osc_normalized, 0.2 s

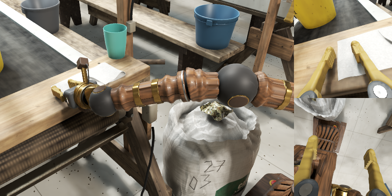R 375 -146 957, 0 0 -100, 0 -100 0, 100. L 645 678 867, 96 1 -29, 1 -100 0, 36. Camera -31 983 1344, 59 -55 -59, -68 -74 1

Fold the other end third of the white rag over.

[0.000, 0.000, 0.000, 0.000, 0.000, 0.000, -1.00, 0.000, -0.006, -0.001, 0.005, 0.004, -0.002, 0.88]
